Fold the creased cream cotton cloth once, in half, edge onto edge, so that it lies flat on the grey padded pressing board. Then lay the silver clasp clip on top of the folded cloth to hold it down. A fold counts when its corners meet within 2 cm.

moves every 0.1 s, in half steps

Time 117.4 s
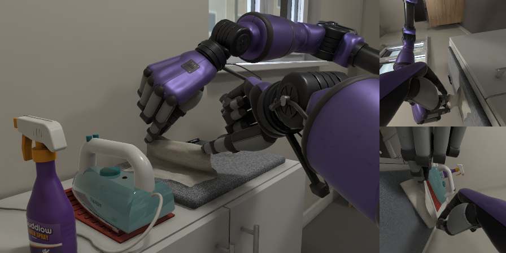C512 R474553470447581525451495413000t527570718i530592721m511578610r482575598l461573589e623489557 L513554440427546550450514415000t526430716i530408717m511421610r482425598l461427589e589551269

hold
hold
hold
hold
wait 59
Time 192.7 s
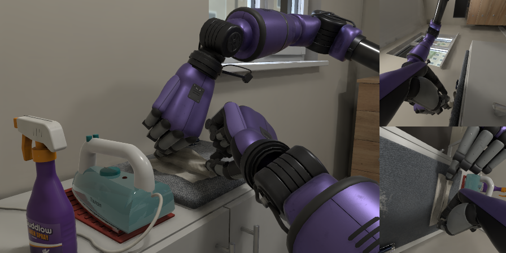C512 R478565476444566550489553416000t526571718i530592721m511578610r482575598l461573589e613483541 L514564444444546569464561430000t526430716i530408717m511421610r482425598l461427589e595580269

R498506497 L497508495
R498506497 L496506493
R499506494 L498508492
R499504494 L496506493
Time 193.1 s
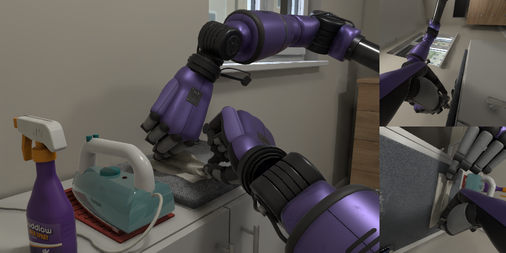C512 R477567474444566549489553416000t526571718i530592721m511578610r482575598l461573589e612483540 L512567442444546569464561430000t526430716i530408717m511421610r482425598l461427589e596582269

R497500495 L497502495
R497498495 L499498494
R498500497 L499498494
R498500497 L497500495
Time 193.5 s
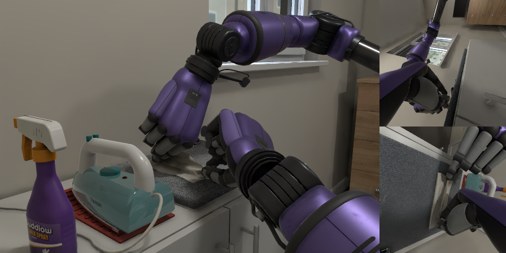C512 R476567473444566549489553416000t526571718i530592721m511578610r482575598l461573589e611483539 L511567441444546569464561430000t526430716i530408717m511421610r482425598l461427589e596583269

R498498497
L502498499
hold
hold
hold
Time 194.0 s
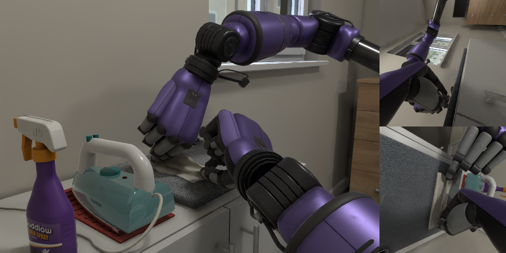C512 R476567473444566549489553416000t526571718i530592721m511578610r482575598l461573589e610483539 L511568441444546569464561430000t526430716i530408717m511421610r482425598l461427589e597584269

hold
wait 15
R501494502
R502492503t503525491i503473489m500500502r500500502l501499502
R499490498t502509496i500491496m500499510r500498507l501499503
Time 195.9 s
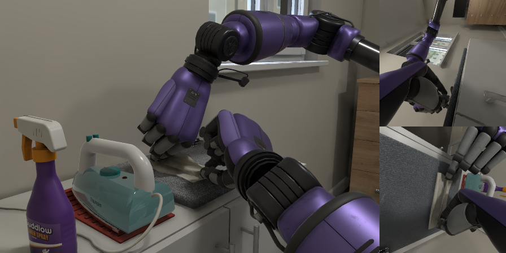C512 R475567473443566549489553416000t524571717i528593721m511578611r482574599l461572590e611483539 L511568441444546569464561430000t526430716i530408717m511421610r482425598l461427589e596584269

R496492493t501500499i499503500m500498515r500496514l502495509
R489494485497500502500t502489500i499509499m500499508r500498509l501497508
R489496481494500506500t502488501i499511499m500500504
R491496480491500509500i499509499m500500504r500500504l501500503
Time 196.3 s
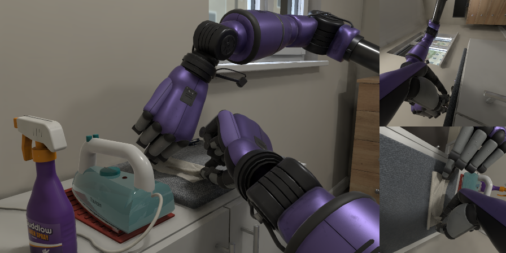C512 R473566470442567547488551415003t526560718i528603719m511577624r482571610l462569599e609483538 L511568440444546569464561430000t526430716i530408717m511421610r482425598l461427589e597584269

R492496477490500510500t500498500i499503500m500500504l501500503
R491496475490500510500t500501500m500500504r500500504l501500503
R489496476491498512500m500500503r500499502l500500503
R489492476491498512500i500499500
